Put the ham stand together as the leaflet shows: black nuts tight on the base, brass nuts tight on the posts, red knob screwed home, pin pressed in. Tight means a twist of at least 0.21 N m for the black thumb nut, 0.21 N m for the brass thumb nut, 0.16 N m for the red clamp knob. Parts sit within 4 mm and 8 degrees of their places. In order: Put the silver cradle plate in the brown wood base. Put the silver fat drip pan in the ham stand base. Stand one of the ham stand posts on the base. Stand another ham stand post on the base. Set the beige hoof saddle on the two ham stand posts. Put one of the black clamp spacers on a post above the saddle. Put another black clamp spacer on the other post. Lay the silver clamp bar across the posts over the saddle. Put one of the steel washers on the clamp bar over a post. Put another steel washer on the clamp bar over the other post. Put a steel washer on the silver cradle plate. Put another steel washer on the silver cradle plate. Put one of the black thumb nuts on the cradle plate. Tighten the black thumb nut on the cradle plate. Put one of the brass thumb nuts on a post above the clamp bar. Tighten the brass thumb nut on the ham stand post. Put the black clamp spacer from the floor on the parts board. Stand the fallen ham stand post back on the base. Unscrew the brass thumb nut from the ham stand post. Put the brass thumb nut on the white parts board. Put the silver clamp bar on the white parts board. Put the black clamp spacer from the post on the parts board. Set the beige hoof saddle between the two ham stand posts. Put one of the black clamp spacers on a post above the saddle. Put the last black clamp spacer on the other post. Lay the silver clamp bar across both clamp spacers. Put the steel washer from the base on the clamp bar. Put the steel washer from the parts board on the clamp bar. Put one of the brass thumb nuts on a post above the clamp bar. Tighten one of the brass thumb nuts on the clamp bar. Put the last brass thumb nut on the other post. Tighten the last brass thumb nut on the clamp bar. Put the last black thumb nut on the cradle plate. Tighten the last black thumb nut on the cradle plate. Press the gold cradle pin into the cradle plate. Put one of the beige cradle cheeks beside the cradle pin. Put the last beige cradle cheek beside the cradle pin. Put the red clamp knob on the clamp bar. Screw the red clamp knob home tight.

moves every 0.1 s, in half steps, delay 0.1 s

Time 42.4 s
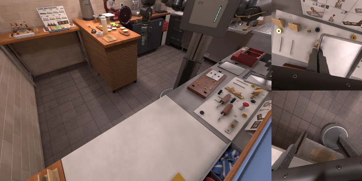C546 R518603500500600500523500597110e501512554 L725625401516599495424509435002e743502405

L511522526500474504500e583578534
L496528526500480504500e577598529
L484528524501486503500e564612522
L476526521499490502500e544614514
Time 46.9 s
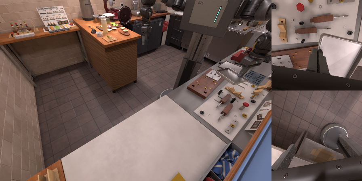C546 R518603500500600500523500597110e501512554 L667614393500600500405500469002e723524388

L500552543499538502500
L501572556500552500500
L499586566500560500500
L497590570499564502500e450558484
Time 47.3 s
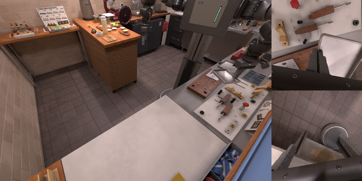C546 R518603500500600500523500597110e501512554 L667624401500600500400500492002e719529386

L497594575501566503500e448564485
L497592575501566503500
L499592575502566501500
L500592574502566501500e456608506
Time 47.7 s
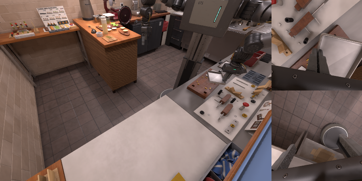C546 R518603500500600500523500597110e501512554 L666642414500600500406500535002e709542383

L500588569502562501500e467608512
L499582560499554502500e470596516
L498564540499536502500
L499546523499520502500
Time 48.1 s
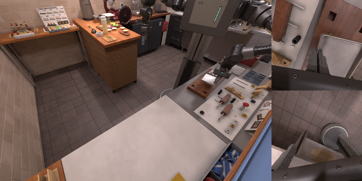C546 R518603500500600500523500597110e501512554 L666660428500600500428500570002e700562385

L499522508
L501508503502502501500
hold
hold
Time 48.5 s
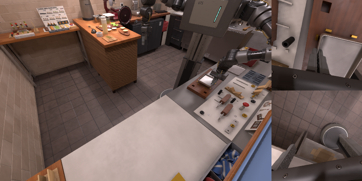C546 R518603500500600500523500597110e501512554 L666666431500600500435500576002e699568386

hold
L498508499
L498518499501500498500
L498520499
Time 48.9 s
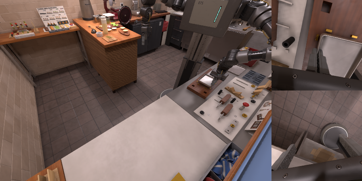C546 R518603500500600500523500597110e501512554 L666666431500600500435499576002e699568386

L500516500
L500514500
L501512503
L499510502
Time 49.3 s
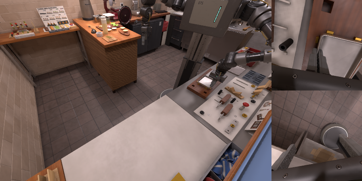C546 R518603500500600500523500597110e501512554 L665670430501600501435500576002e699570387

L500508500
hold
hold
hold
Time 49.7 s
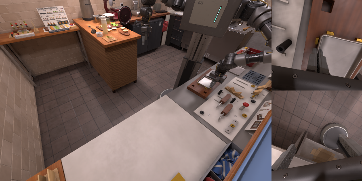C546 R518603500500600500523500597110e501512554 L665672430500600500435500576002e700572387

L502502501500500500516
hold
hold
hold
hold
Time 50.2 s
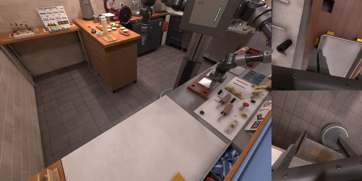C546 R518603500500600500523500597110e501512554 L665672430500600500435500576002e700572387

L500500500
L500496500
L500480500
L501464498500498500528
